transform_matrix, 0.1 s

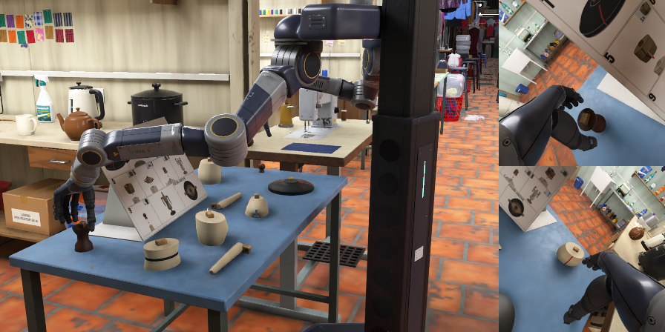R 544 -112 173, 0 0 -100, 77 64 0, 96, tips 15 -12 123, 21 106 124, 4 106 125, -13 107 122, -28 104 102. L 407 658 73, 0 1 -100, -100 -1 0, 75, tips 15 -2 125, 21 -91 126, 4 -92 125, -12 -93 122, -27 -92 108. Base. Camera -770 1260 520, 68 -70 -24, -72 -70 -1
right matrix: -0.641 0.768 -0.002 0.544 0.768 0.641 0.002 -0.112 0.003 0.000 -1.000 0.173; gripper: 0.096; thumb: 0.015 -0.012 0.123; index: 0.021 0.106 0.124; middle: 0.004 0.106 0.125; ring: -0.013 0.107 0.122; little: -0.028 0.104 0.102
left matrix: 0.009 -1.000 0.002 0.407 -1.000 -0.009 0.005 0.658 -0.005 -0.002 -1.000 0.073; gripper: 0.075; thumb: 0.015 -0.002 0.125; index: 0.021 -0.091 0.126; middle: 0.004 -0.092 0.125; ring: -0.012 -0.093 0.122; little: -0.027 -0.092 0.108
base: 0.000 0.000 0.000

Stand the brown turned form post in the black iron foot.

right matrix: -0.641 0.768 -0.002 0.545 0.768 0.641 0.002 -0.112 0.003 0.000 -1.000 0.173
left matrix: 0.009 -1.000 0.002 0.407 -1.000 -0.009 0.006 0.657 -0.006 -0.002 -1.000 0.062; gripper: 0.060; thumb: 0.015 -0.011 0.125; index: 0.021 -0.082 0.126; middle: 0.004 -0.082 0.125; ring: -0.012 -0.083 0.122; little: -0.027 -0.082 0.109
